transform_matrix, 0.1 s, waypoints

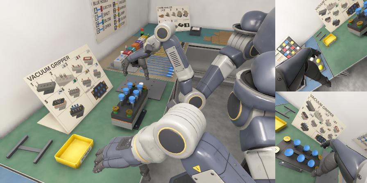R 489 -61 1019, 0 0 -100, 100 0 0, 93, tips 15 -8 124, 23 98 126, 6 102 125, -9 40 67, -21 39 60. L 335 357 999, 0 0 -100, -100 0 0, 96, tips 15 12 123, 21 -106 124, 4 -106 125, -13 -107 122, -28 -104 102. Base. Camera 210 572 1411, 32 -75 -57, -92 -40 0
right matrix: 0.000 1.000 -0.002 0.489 1.000 0.000 -0.002 -0.061 -0.002 -0.002 -1.000 1.019; gripper: 0.093; thumb: 0.015 -0.008 0.124; index: 0.023 0.098 0.126; middle: 0.006 0.102 0.125; ring: -0.009 0.040 0.067; little: -0.021 0.039 0.060
left matrix: 0.000 -1.000 -0.003 0.335 -1.000 0.000 -0.003 0.357 0.003 0.003 -1.000 0.999; gripper: 0.096; thumb: 0.015 0.012 0.123; index: 0.021 -0.106 0.124; middle: 0.004 -0.106 0.125; ring: -0.013 -0.107 0.122; little: -0.028 -0.104 0.102
base: 0.000 0.000 0.000

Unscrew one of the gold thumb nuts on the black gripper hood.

right matrix: 0.000 1.000 -0.001 0.485 1.000 0.000 -0.001 -0.072 -0.001 -0.001 -1.000 1.014; gripper: 0.072; thumb: 0.015 0.004 0.124; index: 0.024 0.087 0.125; middle: 0.006 0.090 0.125; ring: -0.010 0.040 0.066; little: -0.022 0.039 0.061
left matrix: 0.000 -1.000 -0.002 0.335 -1.000 0.000 -0.002 0.357 0.002 0.002 -1.000 0.999
base: 0.001 0.001 0.000
